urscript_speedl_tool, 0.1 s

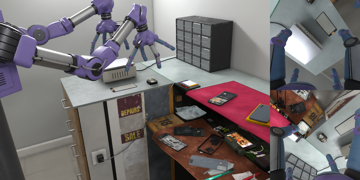R 59 409 1357, 21 97 9, -40 0 92, 143, tips 0 -85 179, 146 0 157, 0 77 179, -146 0 158. L -175 362 1493, 0 100 0, 40 0 -92, 195, tips 0 110 179, 110 0 179, 0 -110 179, -110 0 179. Camera 763, -3 39 92, 100 8 0

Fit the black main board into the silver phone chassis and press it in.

speedl(in_tool([-0.002, 0.016, 0.027, 0.01, 0.03, -0.01]), a=5) # right
rq_move(91) # right
set_thumb([0.000, 0.027, 0.000]) # right
set_index([0.000, 0.000, 0.000]) # right
set_middle([0.000, -0.034, 0.000]) # right
set_ring([0.000, 0.000, 0.000]) # right
speedl(in_tool([0.000, 0.000, 0.000, 0.00, 0.00, 0.00]), a=5) # left
rq_move(0) # left
set_thumb([0.000, 0.000, 0.000]) # left
set_index([0.000, 0.000, 0.000]) # left
set_middle([0.000, 0.000, 0.000]) # left
set_ring([0.000, 0.000, 0.000]) # left
